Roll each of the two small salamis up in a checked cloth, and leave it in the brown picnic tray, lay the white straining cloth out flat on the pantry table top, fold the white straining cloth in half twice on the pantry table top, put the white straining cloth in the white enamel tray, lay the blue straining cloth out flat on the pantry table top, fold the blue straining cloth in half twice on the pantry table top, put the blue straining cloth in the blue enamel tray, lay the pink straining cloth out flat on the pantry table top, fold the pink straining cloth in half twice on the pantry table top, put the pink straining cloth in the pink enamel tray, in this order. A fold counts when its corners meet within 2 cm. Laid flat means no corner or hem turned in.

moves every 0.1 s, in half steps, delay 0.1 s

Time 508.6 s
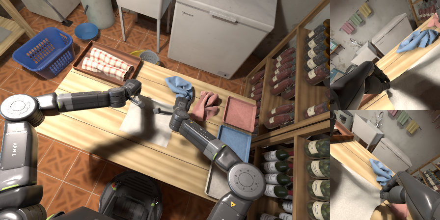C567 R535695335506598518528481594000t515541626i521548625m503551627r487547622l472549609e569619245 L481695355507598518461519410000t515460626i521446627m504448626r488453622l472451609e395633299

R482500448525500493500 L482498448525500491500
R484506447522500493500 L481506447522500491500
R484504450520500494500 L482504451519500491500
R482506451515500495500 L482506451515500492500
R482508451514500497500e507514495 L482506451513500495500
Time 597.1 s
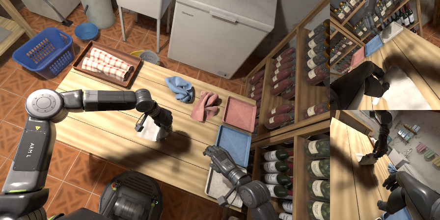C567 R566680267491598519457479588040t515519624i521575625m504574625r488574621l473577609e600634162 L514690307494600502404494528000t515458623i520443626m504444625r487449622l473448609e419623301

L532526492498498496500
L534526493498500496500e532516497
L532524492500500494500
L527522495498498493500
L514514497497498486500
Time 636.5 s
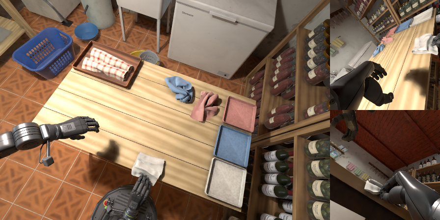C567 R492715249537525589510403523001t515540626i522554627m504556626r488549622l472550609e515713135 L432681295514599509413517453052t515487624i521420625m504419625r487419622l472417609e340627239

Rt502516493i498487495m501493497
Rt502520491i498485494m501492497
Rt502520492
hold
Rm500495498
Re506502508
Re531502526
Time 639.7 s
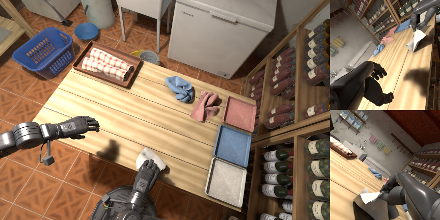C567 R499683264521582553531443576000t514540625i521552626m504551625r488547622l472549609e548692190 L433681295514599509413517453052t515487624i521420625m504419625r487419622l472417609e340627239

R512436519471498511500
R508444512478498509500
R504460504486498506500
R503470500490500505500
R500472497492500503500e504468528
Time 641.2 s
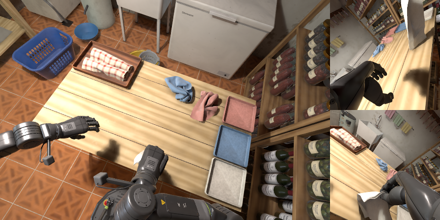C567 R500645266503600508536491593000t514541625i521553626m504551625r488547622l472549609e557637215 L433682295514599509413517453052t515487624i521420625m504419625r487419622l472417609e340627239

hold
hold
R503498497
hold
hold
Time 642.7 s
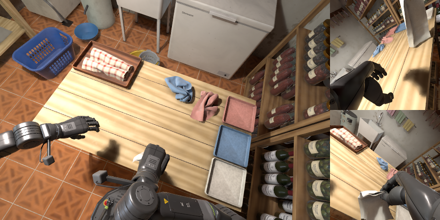C567 R500642265502600505536495593000t514541625i521553626m504551625r488547622l472549609e557632215 L433682295514599509413517453052t515487624i521420625m504419625r487419622l472417609e340627239

hold
hold
hold
hold
hold
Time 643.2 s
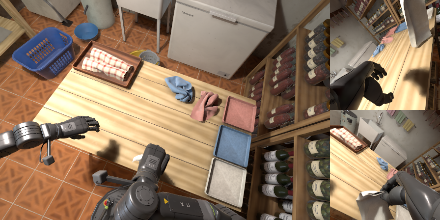C567 R500642265502600505536495593000t514541625i521553626m504551625r488547622l472549609e557632215 L433682295514599509413517453052t515487624i521420625m504419625r487419622l472417609e340627239

hold
hold
hold
hold
hold
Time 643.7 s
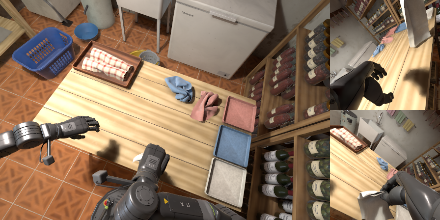C567 R500642265502600505536495593000t514541625i521553626m504551625r488547622l472549609e557632215 L433682295514599509413517453052t515487624i521420625m504419625r487419622l472417609e340627239

hold
hold
hold
hold
hold
hold
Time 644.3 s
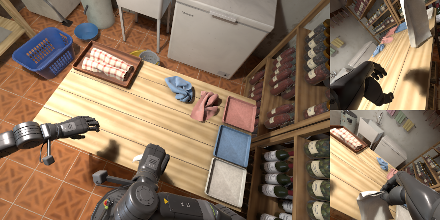C567 R500642265502600505536495593000t514541625i521553626m504551625r488547622l472549609e557632215 L433682295514599509413517453052t515487624i521420625m504419625r487419622l472417609e340627239

hold
hold
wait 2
Rr500504500l500503500
hold
Rl499505501
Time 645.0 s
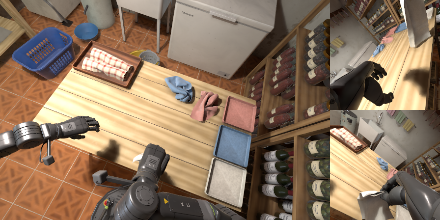C567 R500642265502600505536495593000t514541625i521553626m504551625r488548622l472550609e557632215 L433682295514599509413517453052t515487624i521420625m504419625r487419622l472417609e340627239

Rr501504500l498506502
Rl498506502
Rr501504500l499505501
Rr500504500l500504500
Rl500504500
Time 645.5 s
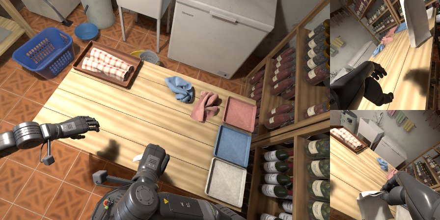C567 R500642265502600505536495593000t514541625i521553626m504551625r489554622l470558611e557632215 L433682295514599509413517453052t515487624i521420625m504419625r487419622l472417609e340627239

Rr500503500l500504500
Rr500503500l500505500
Rr500503500l500505500
Rr500503500l500506500
Rr500503499l500506500
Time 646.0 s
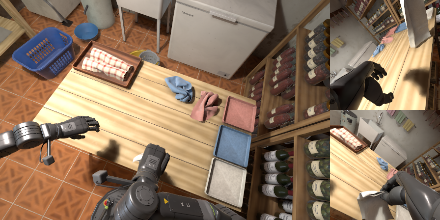C567 R500642265502600505536495593000t514541625i521553626m504551625r489559621l470565611e557632215 L433682295514599509413517453052t515487624i521420625m504419625r487419622l472417609e340627239

Rr500503499l500506500
Rr500504500l501506500
Rr500505501l501505499
Rr500506501l501505499
Rr500505500l501505499
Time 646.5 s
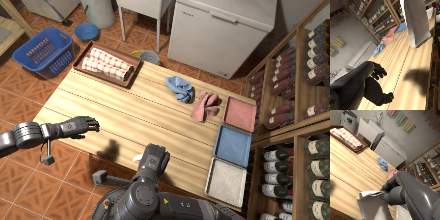C567 R500642265502600505536495593000t514541625i521553626m504551625r489564621l471574611e557632215 L433682295514599509413517453052t515487624i521420625m504419625r487419622l472417609e340627239

Rr499505500l501506499
Rr499505500l501506499
Rr499506500
Rr500506500
Rr500506500
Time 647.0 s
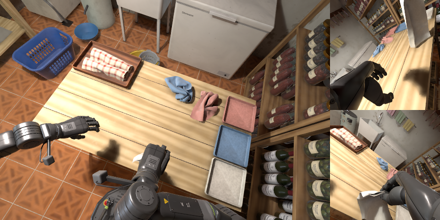C567 R500642265502600505536495593000t514541625i521552626m504551625r488573621l472582609e557632215 L433682295514599509413517453052t515487624i521420625m504419625r487419622l472417609e340627239

R501500499r500506500
R505504507500504500500e501488499
R506510517500512500500e501478499
R511518526500518500500e503472497
R511524535500520500500e496476502
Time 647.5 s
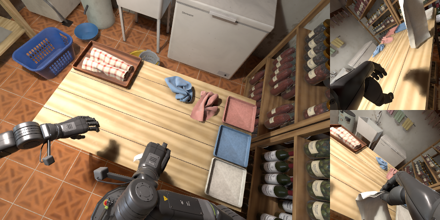C567 R501644267502600505539495592000t514540625i521552626m504551625r488580621l472583609e558630215 L433682295514599509413517453052t515487624i521420625m504419625r487419622l472417609e340627239

R514530538500514500500e499478499
R514534535499506501500e504486496
R517536532497500503500e511490491
R517538532497498503500e507492493 Le501496499
R514534532499496501500e501498499
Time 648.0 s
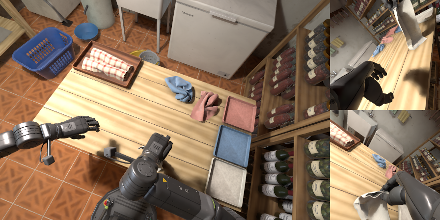C567 R504652276502600503548497588000t514540625i521552626m504551625r488581621l472583609e558625214 L433682295514599509413517453052t515487624i521420625m504419625r487419622l472417609e340627239

R513536531499496501500e497510503
R513538531499498501500
R513538533497498503500
R513538533
R514536532499498501500
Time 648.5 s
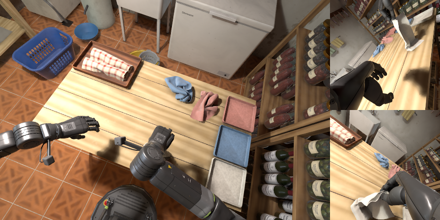C567 R507662285500600500546500589000t514540625i521552626m504551625r488581621l472583609e558628214 L433682295514599509413517453052t515487624i521420625m504419625r487419622l472417609e340626239

R514534532499496501500
R514536529496496502500e490530507
R515536531496498502500
R514536532497498503500
R514536532499498501500
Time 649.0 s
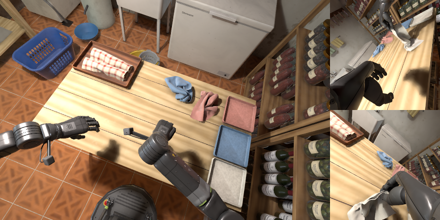C567 R511672294499600496543504590000t514540625i521552626m504551625r488581621l472583609e556634216 L433682295514599509413517453052t515487624i521420625m504419625r487419622l472417609e340626239

R515538531499496501500
R515536531499496501500
R515536533497498503500
R513534533497498503500
R515532533497496500500
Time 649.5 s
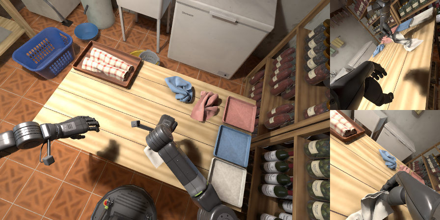C567 R514682303497600494541507591000t514541625i521552626m504551625r488581621l472583609e552639219 L433682295514599509413517453052t515487624i521420625m504419625r487419622l472417609e340626239

R515530533497496500500
R517532535496498502500
R516532536497498503500
R516530539499496501500
R514530538499496501500
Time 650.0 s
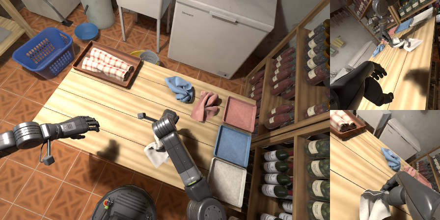C567 R517690312496599490538511592000t514541625i521552626m504551625r488581621l472583609e544643222 L433682295514599509413517453052t515487624i521420625m504419625r487419622l472417609e340626239

R514530538499496501500
R512524528499498501500
R509516519
R506506508500500500500
hold
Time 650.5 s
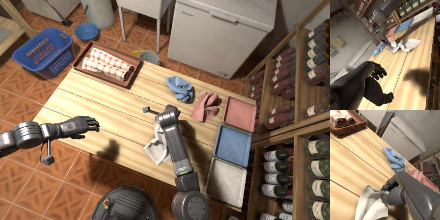C567 R521698321495599487535514592000t514541625i521552626m504551625r488581621l472583609e533644227 L433682295514599509413517453052t515487624i521420625m504419625r487419622l472417609e340626239

hold
hold
hold
R495490485508500497500
R490482469514500494500e567500475
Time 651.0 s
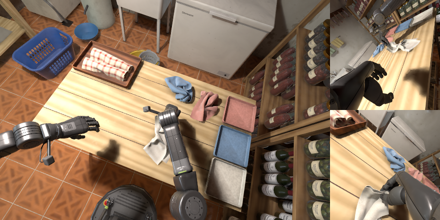C567 R521698322495599487535514593000t514541625i521552626m504551625r488581621l472583609e532644227 L433682295514599509413517453052t515487624i521420625m504419625r487419622l472417609e340626239

R485474454521500492500
R481470447527500492500 L501496496500500500500
R476470443528500490500
R475468442529500489500 L500498497
R475470442529500489500
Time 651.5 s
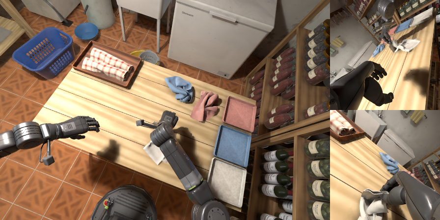C567 R517693312502600506536493593000t514541625i521552626m504551625r488581621l472583609e551645219 L433682295514599509413517453052t515487624i521420625m504419625r487419622l472417609e340626239

R478478441526500489500e534504475 L501498499
R476488440526500489500e529508478
R476496440529500489500e522516479
R476506437531500487500e515526481
R475508439531500487500e509528484
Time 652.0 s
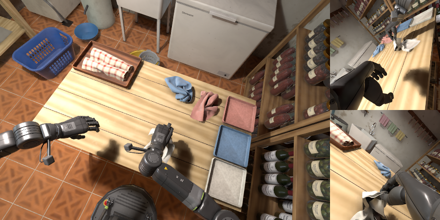C567 R511688298512594532534466588000t514540625i521552626m504551625r488581621l472583609e560647212 L433682295514599509413517453052t515487624i521420625m504419625r487419622l472417609e340626239

R476512437531500487500e504534487
R476510437531500487500e501534490
R478512436531500487500e497536492
R478512439529500489500e491536495
R478516441529500489500e486538495
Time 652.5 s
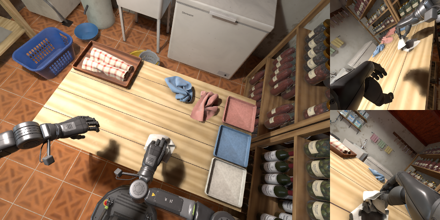C567 R505690284522580556528439574000t514540625i521552626m504551625r488581621l472583609e561655208 L433682295514599509413517453052t515487624i521420625m504419625r487419622l472417609e340626239

R479522443528500490500e481540496
R478530444526500489500e477542498
R479534446525500491500e477556490
R481534447525500491500e478572474
R481536447525500491500e480582460
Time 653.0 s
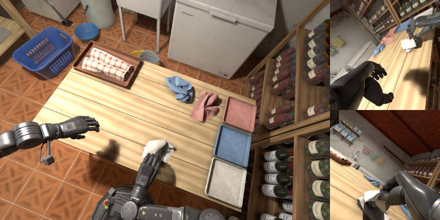C567 R500695271528563573522422559000t514540625i521552626m504551625r488581621l472583609e556666207 L432682295514599509413517453052t515487624i521420625m504419625r487419622l472417609e340626239

R482536448525500491500e478582453
R482536448525500491500e477578449
R482538451524500492500e476574443
R484540453521500492500e475568439
R486544457521500492500e473562437
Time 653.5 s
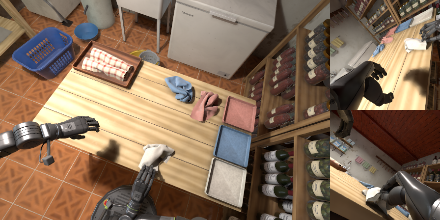C567 R495704258532542585515409539000t514540625i521552626m504551625r488581621l472583609e551686194 L433682295514599509413517453052t515487624i521420625m504419625r487419622l472417609e340626239

R487544458521500492500e472556439
R490536466517500494500e477542451
R493522478511500497500e485526469
R497510489e492512485
hold
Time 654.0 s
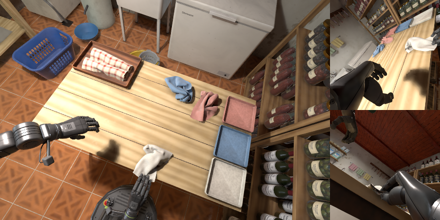C567 R492713248535526590510404524000t514541625i521553626m504552625r488581621l472583609e545699181 L432682295514599509413517453052t515487624i521420625m504419625r487419622l472417609e340626239

hold
R503500500
hold
Rt501495499i500506499m500506500r499483501l500480501
Rt501488499i500515499m501514500r499488501l500484500e500504492
Rt501480499i499520498m501521500r500492500l501492499
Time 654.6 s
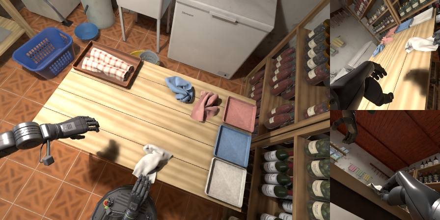C567 R491714248535526590510403524000t514540624i521555626m504554624r487573622l471573610e545699180 L432682295514599509413517453052t515487624i521420625m504419625r487419622l472417609e340626239

Rt500479499i499520498m500518500r501505499l501507499
R500500500t500488500i500509500m500510500
Rt500496500m500503500
Rt500501501i501498502m500500501r500501500l500502500
Re500506489
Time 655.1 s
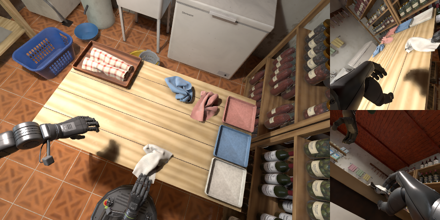C567 R491714248535526590510403524040t515519624i521574625m504574625r488574622l473575609e545700179 L432682295514599509413517453052t515487624i521420625m504419625r487419622l472417609e340626239

Ri500499500
R503500497e499508480
Re499506483
hold
R503500500
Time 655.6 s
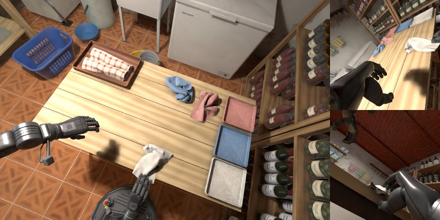C567 R491714248535526590510403524038t515520624i521573625m504574626r488574622l473576609e544701176 L432681295514599509413517453052t515487624i521420625m504419625r487419622l472417609e340626239

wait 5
R501500501
hold
hold
hold
R499496486500498500500e504506481
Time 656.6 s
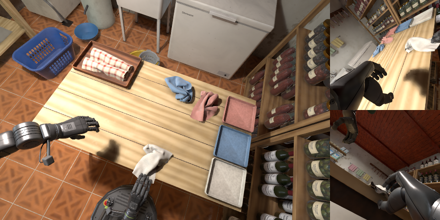C567 R491714248535526590510403524038t515520624i521573625m504574626r488574622l473576609e544701176 L432682295514599509413517453052t515487624i521420625m504419625r487419622l472417609e340626239

R496494472500496500500e506510464
R494492459500492500500e510508460
R497490453500490500500e518502457
R511492456500482500500e539490452
R530494462500474500500e562472456
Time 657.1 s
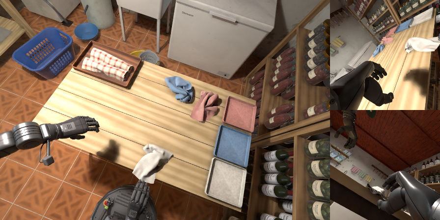C567 R490713240529526592508404525038t515520624i521573625m504574626r488574622l473576609e546703168 L432681295515599509413517453052t515487624i521420625m504419625r487419622l472417609e340626239

R541498470500470500500
R544498473501468501500
R547500475501468501500
R547500478500468500500
R546498483500468500500
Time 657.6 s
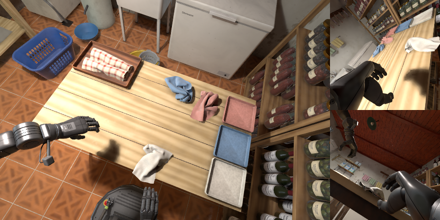C567 R499712232503526597501403526038t515520624i521573625m504574626r488574622l473576609e564692159 L433681295514599509413517453052t515487624i521420625m504419625r487419622l472417609e340626239

R546496488500468500500
R544498491501468501500
R544500491500470500500
R534500493500476500500
R524500495500484500500
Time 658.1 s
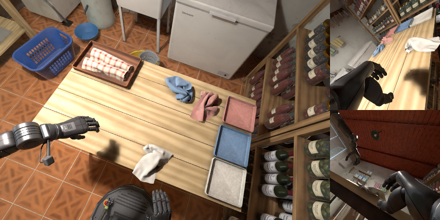C567 R509712229477526594494403525038t515520624i521573625m504574626r488574622l473576609e577677155 L433681295514599509413517453052t515487624i521420625m504419625r487419622l472417609e340626239

R513500498500490500500
hold
R500498500500500500500
hold
hold
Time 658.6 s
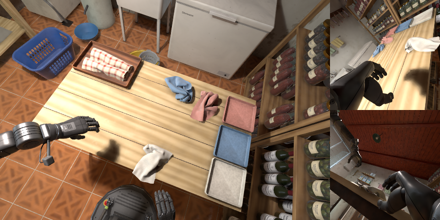C567 R511712229472526592492403525038t515520624i521573625m504574626r488574622l473576609e580673154 L433681295514599509413517453052t515487624i521420625m504419625r487419622l472417609e340626239

R499502510t500502500m500499500r500498500l500498500e498502514
R496504519t500507499i500497500m500497499
R494506527t500502500i499500500m500499500
R493508531t500507499i500496500m500497500
R490508534t500498500i500499500m500499500
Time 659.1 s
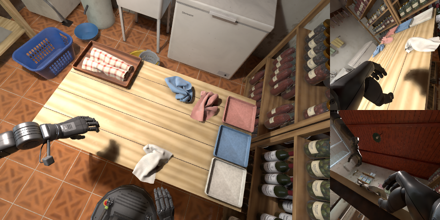C567 R510713233472526592493403525032t515524624i521572625m504572625r488572622l472574609e579674157 L433681295514599509413517453052t515487624i521420625m504419625r487419622l472417609e340626239

R490508534
R490506534i500501500
R491504533m500501500
R493502526
R496502516
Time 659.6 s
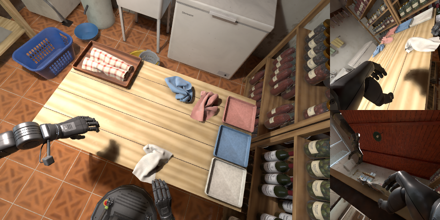C567 R507715242472526592493403525033t515523624i521571625m504571625r488572622l472574609e576677162 L433681295514599509413517453052t515487624i521420625m504419625r487419622l472417609e340626239

R499500507
hold
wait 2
Rt500504500i500496500m500495500r500495500l500495500
hold
Ri500496500m500495500r500495500l500495500
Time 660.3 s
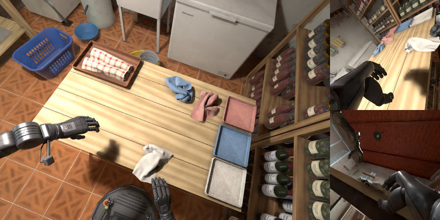C567 R507715243472526592493403525030t515525624i521569625m504569625r488570622l472571609e575678164 L433681295514599509413517453052t515487624i521420625m504419625r487419622l472417609e340626239

Rt500503500i500496500m500495500r500495500l500495500
R500500500t500503500i500496500m500495500r500495500l500495500
Ri500496500m500495500r500495500l500495500
Rt500503500i500496500m500495500r500495500l500495500
Rt500503500i500496500m500495500r500495500l500495500
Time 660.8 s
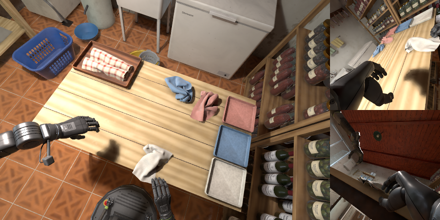C567 R507716243472526592493403525018t515529624i521563625m504562625r488562622l472564609e575678164 L433682295514599509413517453052t515487624i521420625m504419625r487419622l472417609e340626239

Rt500503500i500496500m500495500r500495500l500494500
Rt500504500i500495500m500495500r500495500l500494500
Ri500495500m500494499r500495500l500494500
Rt500504500i500495500m500493499r500494500l500494500
Rt500504500i500495500m500498499r500500499l501494500
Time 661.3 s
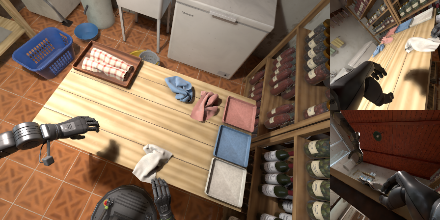C567 R507715243472526592493403525008t515534624i521556625m504557626r487555622l472555609e575678164 L433681295514599509413517453052t515487624i521420625m504419625r487419622l472417609e340626239

Rt500504500i500495500m500498499r500501499l501495500
Rt499504501i500495500
Rt499504500i500494499l500499499
Rt500505500
Rt500507499i500495498
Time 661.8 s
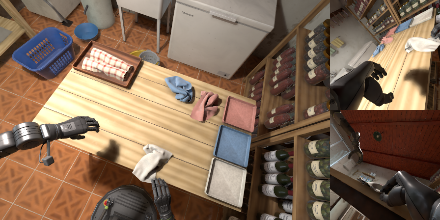C567 R507715243472526592492403524002t515538625i521551626m504557626r487556621l472551610e575678164 L432681295514599509413517453052t515487624i521420625m504419625r487419622l472417609e340626239

Rt500508499i500497499
Rt500507499l501500500
Rt501511496i499492497m500496498r500499500
Rt502519492i498487495m500493497r501498499l501499500
Rt503524489i497484493m500491496r501497499
hold
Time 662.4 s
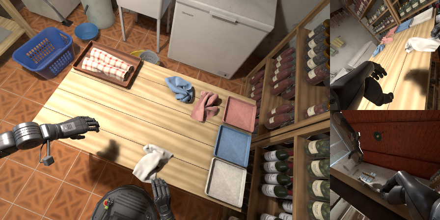C567 R507715243472526592492403525000t514543624i522551626m504556626r487556622l472551609e575678164 L433681295514599509413517453052t515487624i521420625m504419625r487419622l472417609e340626239

Rt506518492m501493497
Rt508513495i503488495m501495498r500499500
Rt508507498i504491497m501497499
Rt507503499i503493498m501498499r499500500
hold
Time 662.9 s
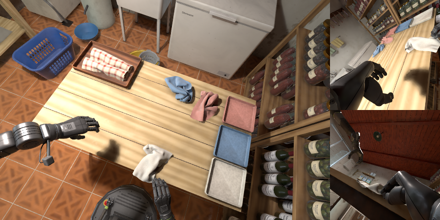C567 R507715243472526592492403524000t509546623i519551625m504555625r488555621l473551609e575678164 L433681295514599509413517453052t515487624i521420625m504419625r487419622l472417609e340626239

Rt505504499
hold
Rr501499500
R501498501
R501490501497500500500
R502480504496500499500
